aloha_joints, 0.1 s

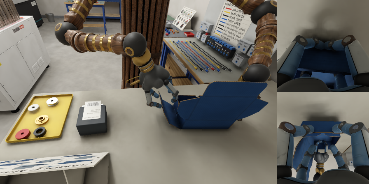R joints 44 49 -86 103 67 -75 -79, 637 9 138, 4 52 -85, -67 65 36, 72, tips 0 -46 179, 48 1 179, 0 46 179, -45 0 179. L joints 53 71 -111 85 73 -71 -96, 666 341 10, -6 0 -100, 70 71 -4, 10, tips 0 16 170, 12 6 168, -2 -14 169, -13 -4 169. Torso joints 501. Base. Camera 1075 -183 549, -76 12 -64, 11 99 6
[0.923, 1.237, -1.939, 1.487, 1.282, -1.244, -1.679, 0.05, 0.000, 0.016, 0.170, 0.012, 0.006, 0.168, -0.002, -0.014, 0.169, -0.013, -0.004, 0.169, 0.769, 0.856, -1.506, 1.796, 1.167, -1.300, -1.378, 0.37, 0.000, -0.046, 0.179, 0.048, 0.001, 0.179, 0.000, 0.046, 0.179, -0.045, 0.000, 0.179, 0.501, 0.000, 0.000, 0.000]

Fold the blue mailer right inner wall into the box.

[0.915, 1.225, -1.946, 1.466, 1.284, -1.238, -1.692, 0.00, 0.000, 0.012, 0.168, 0.004, 0.000, 0.164, -0.001, -0.003, 0.163, -0.003, 0.000, 0.163, 0.923, 0.784, -1.514, 1.785, 1.263, -1.260, -1.564, 0.38, 0.000, -0.047, 0.179, 0.047, 0.000, 0.179, 0.000, 0.046, 0.179, -0.046, 0.000, 0.179, 0.500, 0.000, 0.000, 0.000]
